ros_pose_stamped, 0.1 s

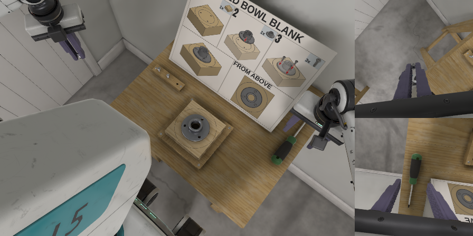R 546 -188 907, 0 0 -100, 0 100 0, 64. L 325 436 958, 0 0 -100, 82 -57 0, 10. Base. Camera 196 -101 1641, 23 25 -94, 65 -76 -5
right_pose: {position: {x: 0.5456, y: -0.1878, z: 0.9069}, orientation: {x: 0.000, y: -1.000, z: -0.002, w: 0.000}}
right_gripper: {position: 0.0636}
left_pose: {position: {x: 0.3249, y: 0.4363, z: 0.9576}, orientation: {x: 0.886, y: 0.464, z: 0.002, w: 0.001}}
left_gripper: {position: 0.0096}
base: {forward: 0.0000, left: 0.0000, turn_left: 0.000}

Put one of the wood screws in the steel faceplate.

right_pose: {position: {x: 0.5457, y: -0.1878, z: 0.9069}, orientation: {x: 0.000, y: -1.000, z: -0.001, w: 0.000}}
left_pose: {position: {x: 0.3161, y: 0.4333, z: 0.9464}, orientation: {x: 0.890, y: 0.455, z: -0.002, w: -0.001}}
left_gripper: {position: 0.0000}
